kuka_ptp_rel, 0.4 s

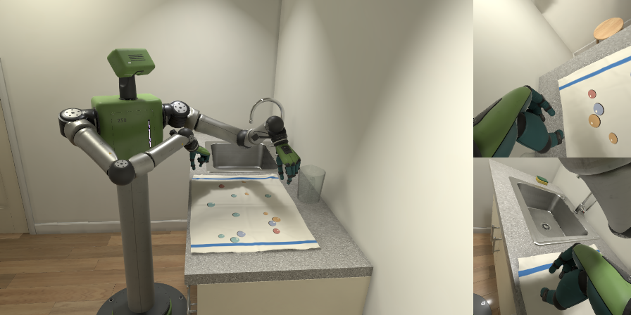R joints 69 -15 -87 103 75 -62 8, 158 278 94, -15 1 -99, -35 94 6, 17, tips 15 24 125, 15 69 126, 6 44 74, -10 40 66, -22 39 59. L joints 49 57 -23 90 56 -84 6, 601 455 172, 0 10 -99, -100 8 1, 16, tips 15 -25 124, 15 -68 125, 7 -43 74, -10 -40 66, -22 -39 60. Camera 1493 -336 701, -79 50 -36, 52 86 4

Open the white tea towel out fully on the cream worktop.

R: GRIP(16.9)
L: PTP_REL {A1 12.18, A2 -0.83, A3 -15.79, A4 -2.97, A5 -2.57, A6 2.75, A7 -0.49}
L: GRIP(16.5)
